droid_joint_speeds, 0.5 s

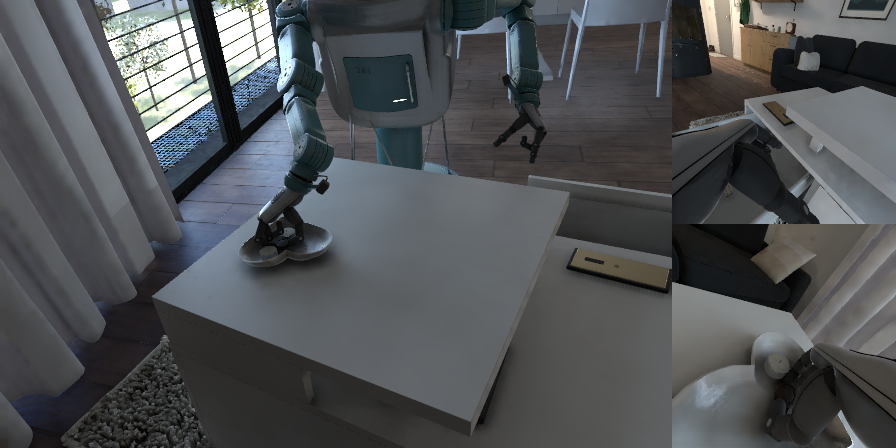R joints 94 -16 -50 16 2 -74 103, 791 -97 532, 15 8 -99, 47 -88 0, 13, tips 17 27 106, 17 66 108, 7 44 63. L joints -60 19 30 135 62 -3 45, 294 381 548, 55 -50 -67, -57 -81 14, 70, tips 15 11 123, 16 -104 124, 6 -44 74. Torso joints 5. Camera 1619 367 1157, -79 -31 -53, -30 95 -12

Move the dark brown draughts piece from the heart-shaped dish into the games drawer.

[0.03, 0.30, -0.45, 0.75, 0.47, -0.44, 0.10, 1.00, 0.000, 0.000, 0.000, 0.000, 0.000, 0.000, 0.000, 0.000, 0.000, 0.01, 0.00, 0.00, -0.01, 0.00, 0.00, 0.00, 0.62, 0.000, -0.036, -0.023, 0.002, 0.042, -0.032, 0.000, 0.000, 0.000, 0.001]
